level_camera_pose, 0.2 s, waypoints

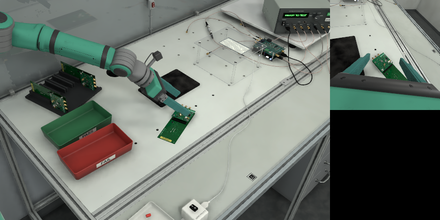R 79 845 1001, 71 69 13, 25 -7 -97, 110. Camera 916, 2 66 75, 100 -3 0
R520711500571569513525493403110

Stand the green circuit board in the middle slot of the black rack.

R520711502575566502509493401113
